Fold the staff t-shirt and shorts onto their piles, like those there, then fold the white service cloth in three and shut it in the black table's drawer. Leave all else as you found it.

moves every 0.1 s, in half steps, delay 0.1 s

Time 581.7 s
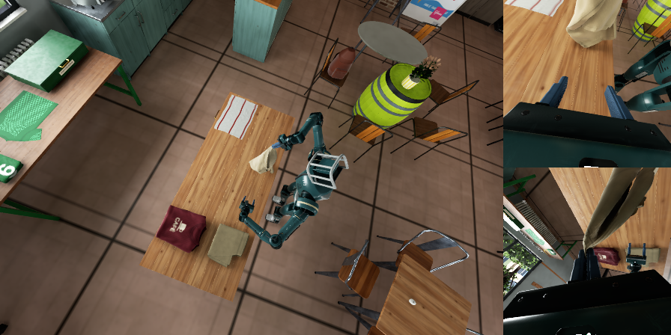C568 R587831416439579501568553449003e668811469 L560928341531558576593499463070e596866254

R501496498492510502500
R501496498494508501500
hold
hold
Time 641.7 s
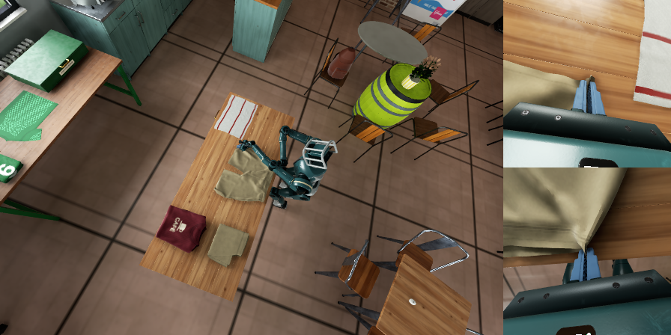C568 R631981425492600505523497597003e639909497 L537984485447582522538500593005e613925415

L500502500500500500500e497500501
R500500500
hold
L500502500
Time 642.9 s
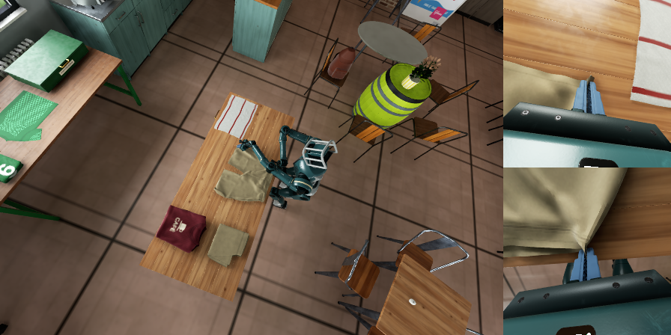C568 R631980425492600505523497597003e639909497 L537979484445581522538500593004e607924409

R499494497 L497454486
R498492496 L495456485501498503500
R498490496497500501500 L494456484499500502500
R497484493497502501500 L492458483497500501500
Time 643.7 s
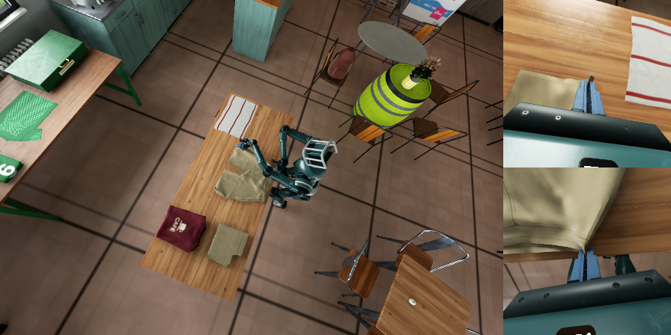C568 R630974422491600503524499597003e639906496 L534960476443579521537502593004e598914397

R495470485497500501500 L488458474
R495470485497502501500 L488462474497500501500
R495470485496502500500 L489464472
R495472485 L489462472499500502500
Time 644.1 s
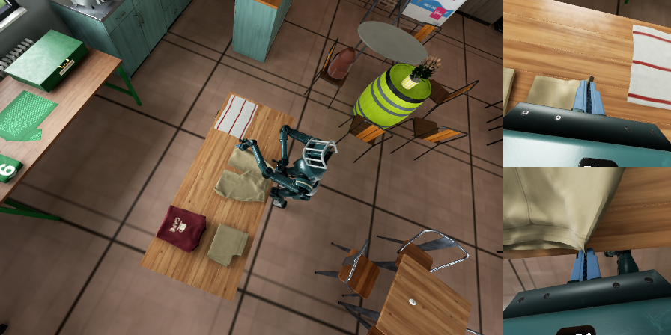C568 R629967419491600501525502597003e639903495 L532952470442579520537504593004e595909392

R494474484497502501500 L489462472499500502500
R494474484497504501500 L488464471
R493474481497504498500 L486466470
R492474479497504498500 L486468470
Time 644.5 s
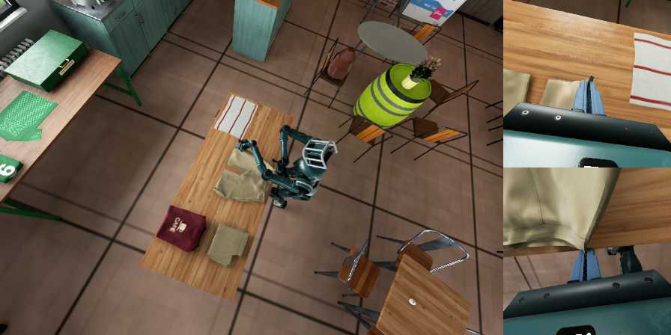C568 R627961415491600499527504596003e639901493 L529944464442579519537505593004e593905386

R491474477 L484466469
R491474477497502501500 L483466468
R489474476496504500500 L484468466e495478478
R490476475497504498500 L484472466
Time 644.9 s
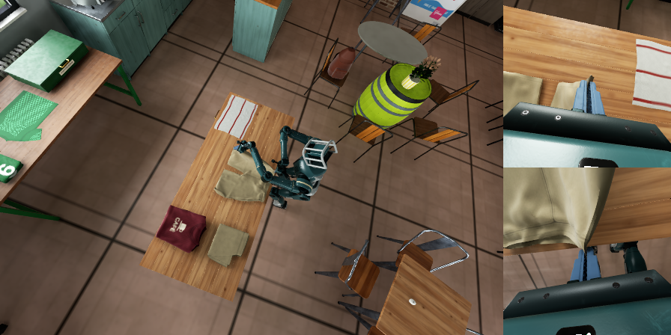C568 R625956410492600497529505595003e638899489 L526937457442579519537505593004e592902381

R491478473497504498500 L484472466
R489480472 L483474463
R489480472497504498500 L483474463501500498500
R489482469497506498500 L483478463503500499500
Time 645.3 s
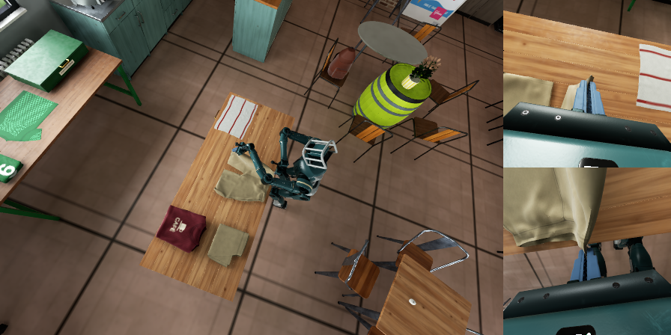C568 R623951405493600495532507595003e637897484 L522931449442579519537505593004e591899375

R487482468497506498500 L481480462503500499500
R488484466497506498500 L483482460504500498500
R489486469 L483484463504500498500
R491488473498504499500 L487488468503500499500
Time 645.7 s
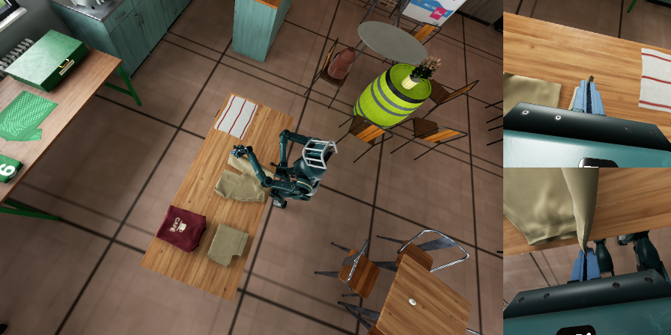C568 R620947398495600493536508593003e636896478 L519926441443579522537502593004e591898369

R492492479498504499500 L489490476503500499500
R495494482 L490494482
R496496491 L495496490
hold
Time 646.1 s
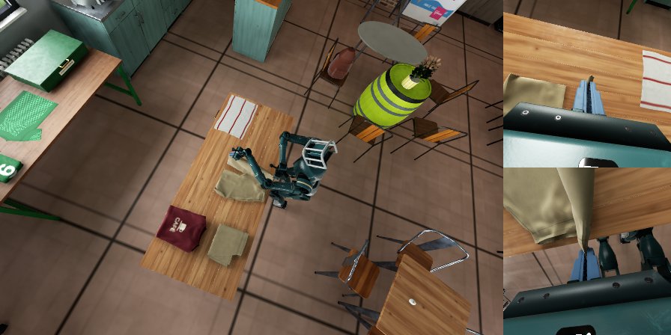C568 R619946393496600493538509592003e635896473 L516925436443579523537500593004e590898364

hold
R500500500 L500500500
hold
hold
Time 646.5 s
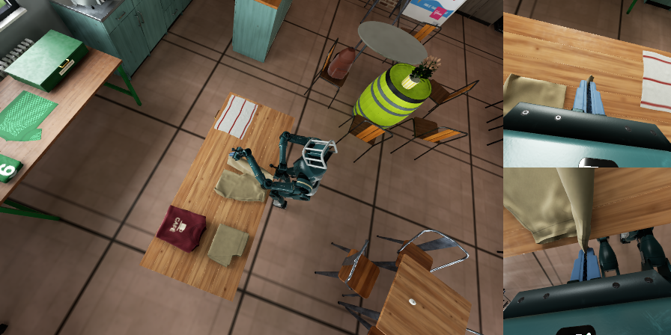C568 R619946393495600492538509592003e635895473 L516924436443579523537500593004e590898364

hold
hold
hold
hold
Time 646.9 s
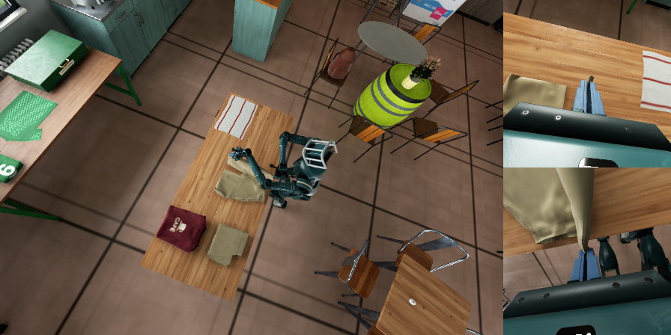C568 R619946393495600493538509592003e635895473 L516925436443579523537500593004e590898364

hold
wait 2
R501500503 L501500503 B500501500
R501500506 L503500507 B500503500
R503500507 L504500509 B500504500
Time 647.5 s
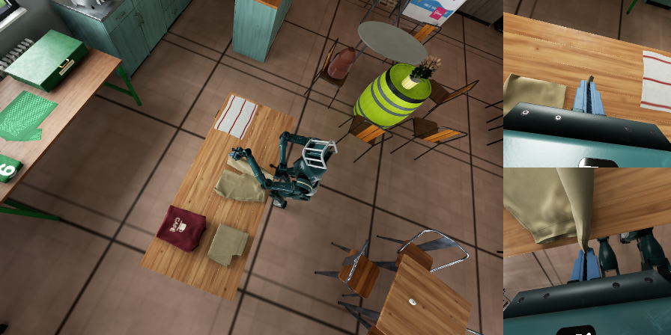C568 R619946393495600492538509592003e635895473 L516925436443579523537500593004e590898364

R505498508 L504500509 B500505500
R506498513 L504500512 B500506500
R506500516 L506500513 B500508500
R506500516 L506500516 B500509500
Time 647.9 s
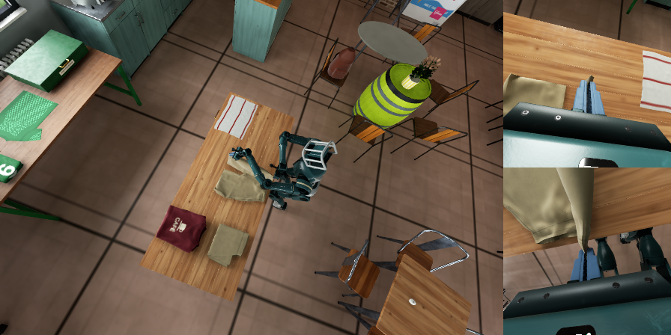C568 R619946394495600492538509592003e635895473 L516925436443579523537500593004e590898364

R508500517 L508500517e502492511 B500509500
R509500520 L509498520 B500510500
R510500521498502499500 L511498524 B500512500
R509500523 L511498524 B500513500
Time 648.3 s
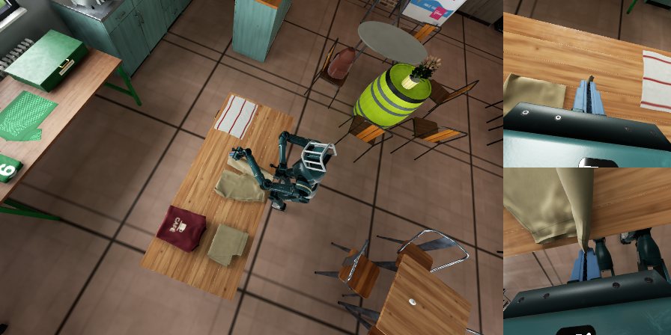C568 R619946394495600492538509592003e634896473 L517925437443579523537500593004e588897363

R511500524 L509500523 B501513500
R512500526 L512500526 B501513500
R512500526 L511500528 B500514500
R512500526 L512500529 B500515501
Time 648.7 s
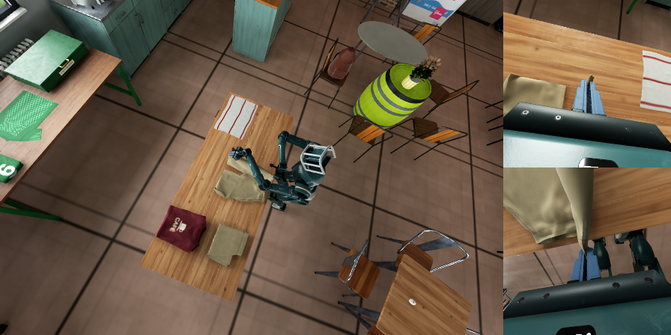C568 R618946394496600492539509592003e632896474 L516925437443579523537500593004e586897362

R512498529 L513498527 B500516501
R514500530 L512500529 B500517500
R514500530 L513500532 B500517500
R514500530 L515498533 B500517500
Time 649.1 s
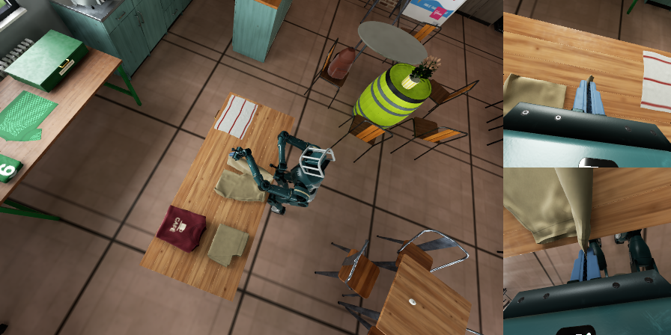C568 R619946393496600492539509592003e631896474 L516925436443579523537500593004e585897360

R513500532 L513500532 B500517500
R513500532 L513500532 B500517500
R513498532 L514500530 B501517500
R514498530 L514498530 B501516500
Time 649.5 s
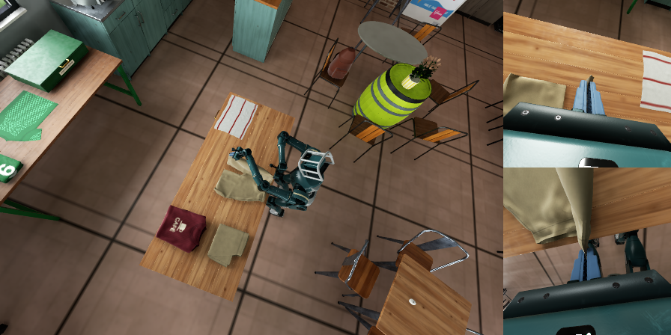C568 R619946393496600492539509592003e631897474 L516925436443579523537500593004e584897360

R514500530 L513498532e513492525 B500516500
R514500530 L513498532 B500516500
R512500529 L512498529 B500516500
R511500528 L512502529 B500516500
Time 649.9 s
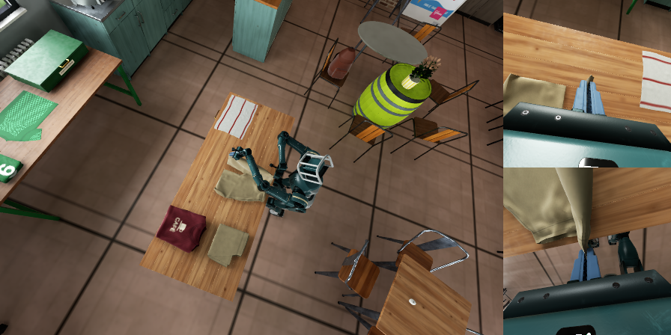C568 R619945394495600492539509592003e631897474 L517924437443579523537500593004e583895359

R512500526 L513502527 B500515500
R513500525 L513500525 B500514500
R512500526 L510500525 B500514500
R510500525 L510500525 B500513500
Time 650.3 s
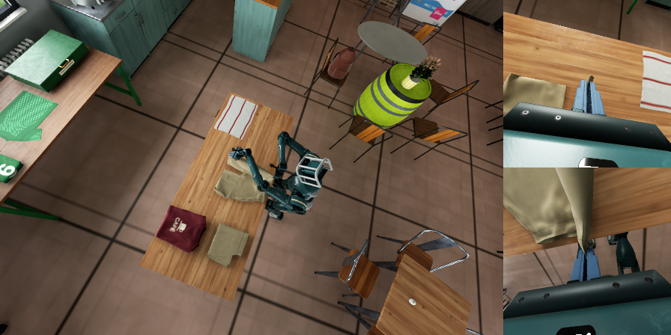C568 R619946393496600492539509592003e632898474 L517925436443579523537500593004e583896359

R509500523 L509500523 B500512501
R510500521 L509498520 B500511501
R508500517 L509498520 B501510500
R506500516 L506498516 B501509500
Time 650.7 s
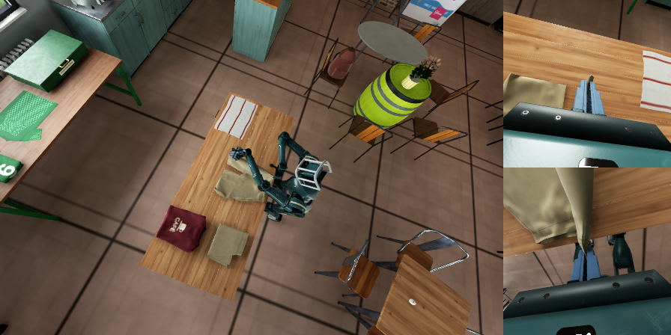C568 R619946393496600492539509592003e633899473 L516925436443579523537500593004e584896360

R506500516 L506500516 B500508500
R506498513 L506500513 B500507500
R505498510 L505498510 B500506500
R502500508 L502500508 B500505500
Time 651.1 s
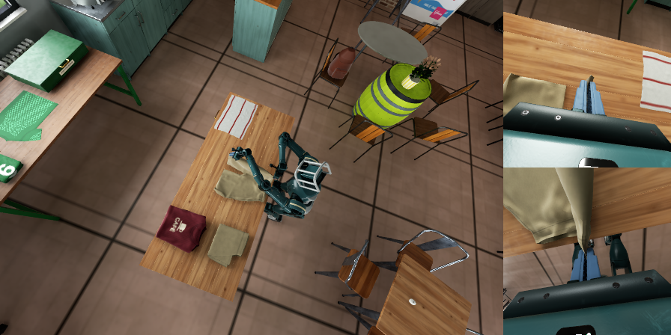C568 R619946393496600492539509592003e634899473 L516924436443579523537500593004e585896361

R501500506 L503500507
R502500504 B500502500
hold
hold
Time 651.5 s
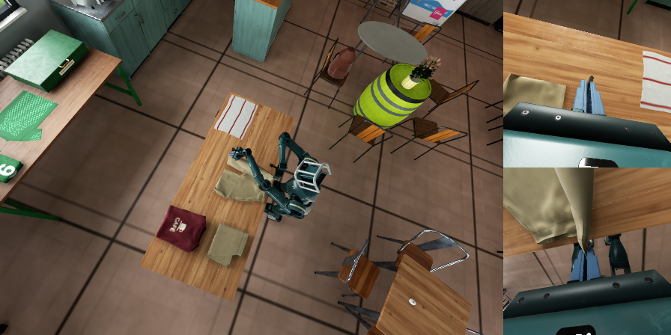C568 R619946394496600492539509592003e635899473 L516925436443579523537500593004e586896361

hold
hold
R500498500
hold
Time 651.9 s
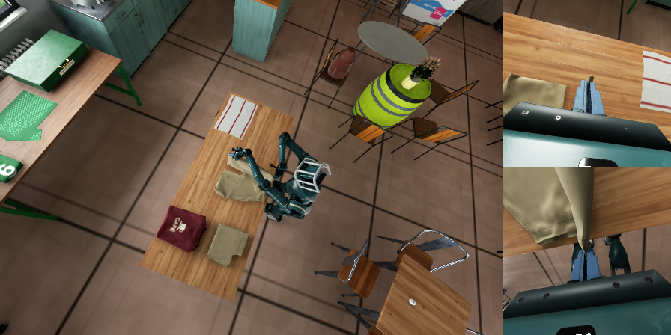C568 R619946393496600492539509592003e635899473 L516925436443579523537500593004e586896361

hold
hold
hold
hold
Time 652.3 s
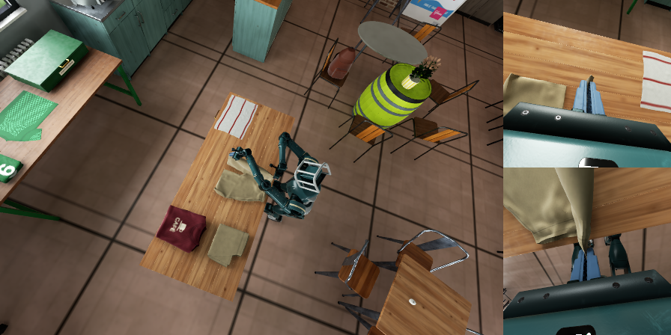C568 R619945393496600492539509592003e635899473 L516925436443579523537500593004e586896361

hold
hold
hold
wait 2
B500504500
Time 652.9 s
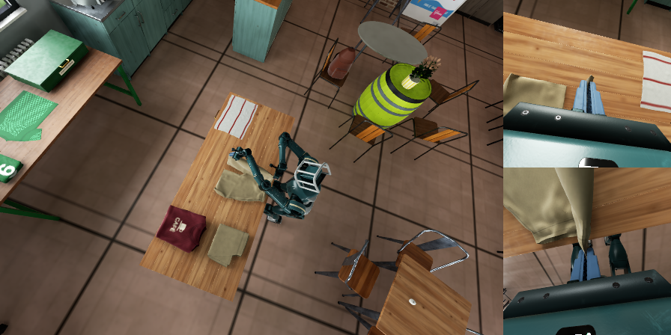C568 R619945393496600492539509592003e635899473 L516925436443579523537500593004e586896361

B500511500
B499520501
B499525501
B499527501
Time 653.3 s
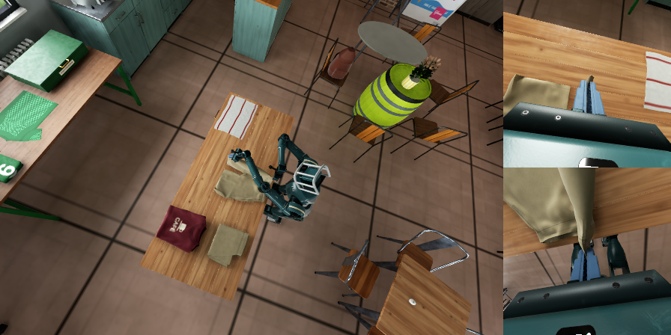C568 R616945388496600492538509592003e633899469 L514925430443579522537500593004e584896357

B499524501
B499517501
B500508500
hold
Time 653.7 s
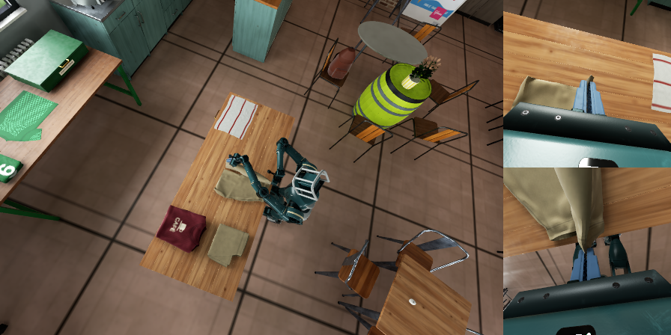C568 R613945379496600492538509592003e629899459 L511924421443579523537500593004e581896347

hold
hold
hold
hold
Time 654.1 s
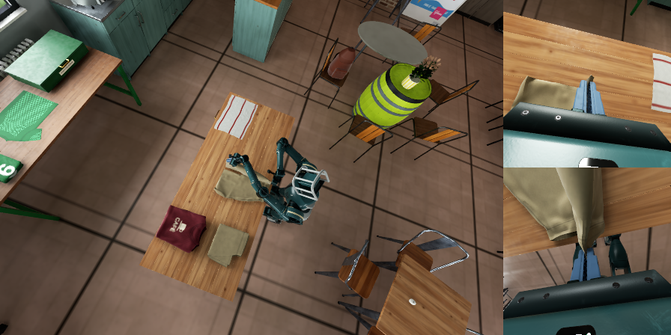C568 R613945379496600492538509592003e629899459 L511925422443579522537500593004e581896347

hold
R500498500
R498500499 L498502499
R498504496501500498500 L498504496503500499500
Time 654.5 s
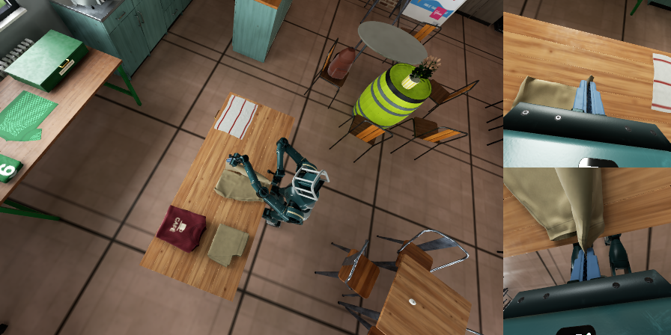C568 R613945379496600492538509592003e629899459 L511925422443579522537500593004e581896346

R498508492504500498500 L495508492504500498500
R497512486504500498500 L490514486505500496500
R494514484504502498500 L488518485508502495500
R491518480505502496500 L487520480508502495500
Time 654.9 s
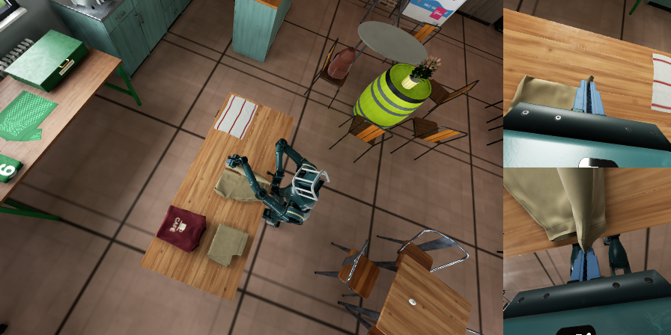C568 R612947377498600494538506592003e627899456 L509927420445580525537496593004e578897343

R492518479505502496500 L489524476508502495500
R494518480504502498500 L489526476508500495500
R493518481504502498500 L487526475508500495500
R493518481504502498500 L487526475508500495500
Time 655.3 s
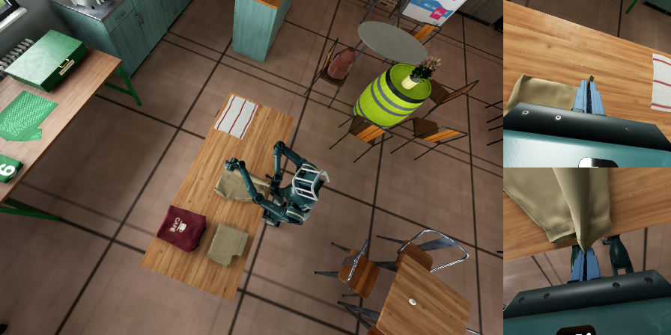C568 R611952373500600498540502592003e622900450 L507932415448580530537490592004e573901335

R493516481503502499500 L488526474507500497500
R493514481503504499500 L490526475507500497500
R493514481504504498500 L490524475507500497500
R495514482504502498500 L488526474508500495500
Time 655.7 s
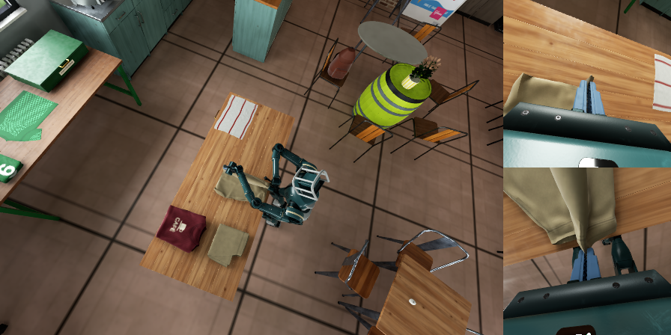C568 R609955369501600501542499591003e619901445 L504938409450579534537484591004e569905327

R495514482504502500500 L488526474508500495500
R494514484504504500500 L490526475507500497500
R494514484504504498500 L490524475507500497500
R495514485504502498500 L488526474507500497500e491512466
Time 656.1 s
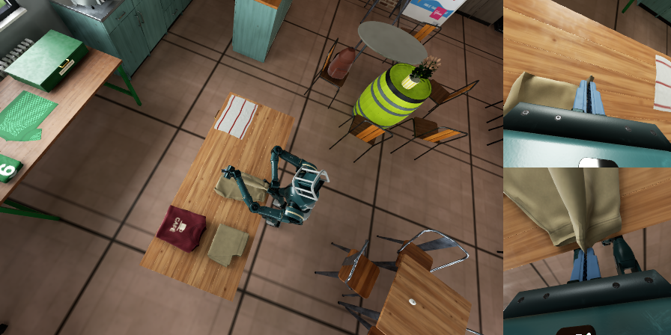C568 R608958365502600504544495590003e616902440 L502944403452579538537478591004e566909319

R495514485504502498500 L488526474508500495500
R496514483504504498500 L490524475508502495500
R495514482 L490526475507500497500
R494514484504502500500 L490528475507500497500
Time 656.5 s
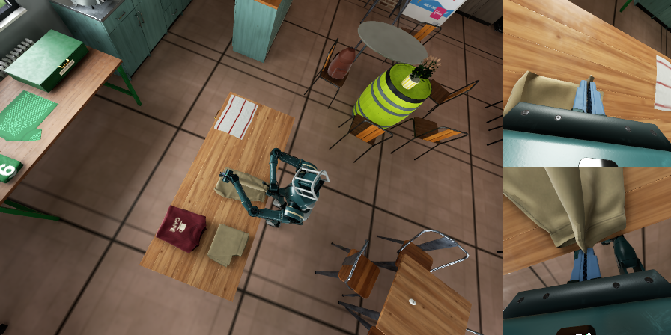C568 R607962362504600507546492589003e613903435 L500949398454578543536472589004e565913312

R495514485504502500500 L490526475507500497500
R494516484503504499500 L488526474507500497500
R494516484 L490526475507500497500
R495516485503502499500 L489526476507502497500
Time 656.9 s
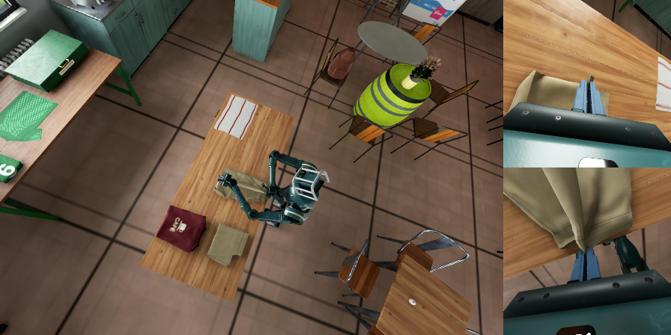C568 R605965358505599509547490587003e611904430 L497955392456577547535467588004e564917306

R496514483503502499500 L489526476505502496500
R495514482503504499500 L490526475505500496500
R494516484 L488524474507500497500
R494516484503502499500 L488526474507500497500
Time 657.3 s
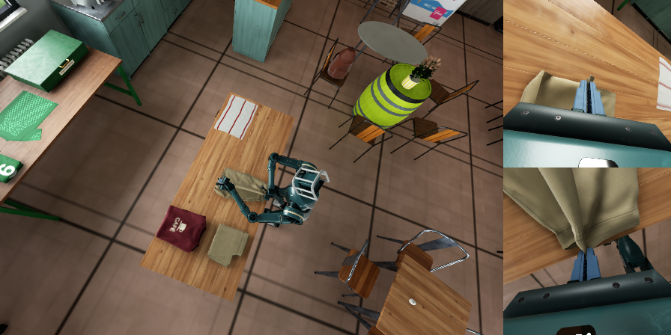C568 R604968355506599511549488586003e610906425 L495961387458576550535463586004e565921301

R495516485503502499500 L488526474504500498500
R495516485503502499500 L489526476504500498500
R496516483503502499500 L489524476507500497500
R495516485503504499500 L490526475505500496500
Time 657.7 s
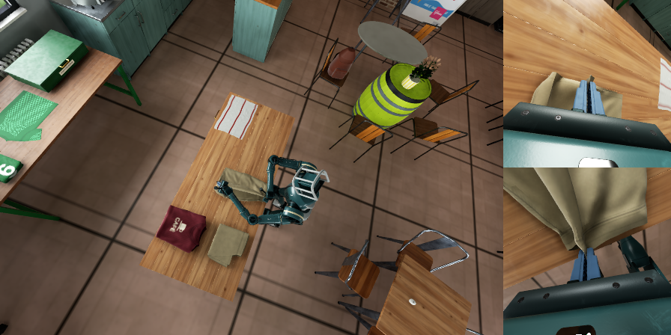C568 R603972352506599513550485585003e609908420 L493966382460575553535459584004e565925298

R495516485 L490526475505500496500
R495514485501502498500 L490526475507500497500
R495514485503502499500 L488526474507500497500
R495516485503502499500 L488526474
